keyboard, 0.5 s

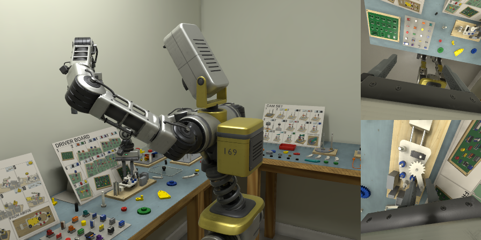R -270 563 1558, 0 100 -2, -100 0 0, 24. L -325 167 1137, 0 100 0, 52 0 85, 110. Base. Camera 629, 0 19 98, 100 2 0

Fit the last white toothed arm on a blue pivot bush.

R> r1 x6
